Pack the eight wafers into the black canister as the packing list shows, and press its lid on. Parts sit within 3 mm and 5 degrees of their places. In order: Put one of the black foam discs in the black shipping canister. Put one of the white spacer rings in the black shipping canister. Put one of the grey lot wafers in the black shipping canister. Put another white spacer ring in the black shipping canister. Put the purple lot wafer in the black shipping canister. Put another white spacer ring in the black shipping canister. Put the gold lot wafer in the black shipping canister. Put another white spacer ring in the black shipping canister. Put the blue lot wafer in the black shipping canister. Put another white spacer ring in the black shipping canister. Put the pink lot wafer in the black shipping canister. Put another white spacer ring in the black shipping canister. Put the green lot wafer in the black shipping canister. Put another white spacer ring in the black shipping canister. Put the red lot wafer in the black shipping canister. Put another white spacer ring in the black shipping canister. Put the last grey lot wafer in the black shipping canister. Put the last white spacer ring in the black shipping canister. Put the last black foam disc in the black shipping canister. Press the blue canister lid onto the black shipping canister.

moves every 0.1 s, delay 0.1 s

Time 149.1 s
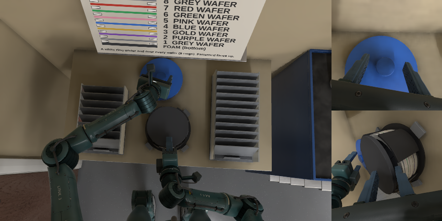C580 R499758264496571570504570429033e565757209 L492768331521575563595500469066e420718254

R500489491492498500500 L500505500
R501478497496495500500 L500505500
R500470502498491500500 L500504500
R510471512502489499500 L500504500
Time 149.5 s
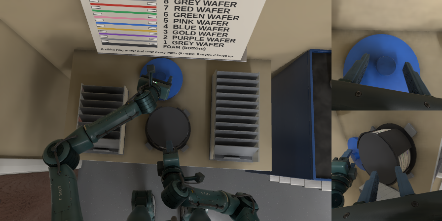C580 R499749262491577563510564424033e561755213 L492770331521574563595500468066e421719253

R527479526508489499500 L500504500
R543488535510491498500 L500504500
R551496535508495497500 L500504500
R555499531505499496500 L500504500
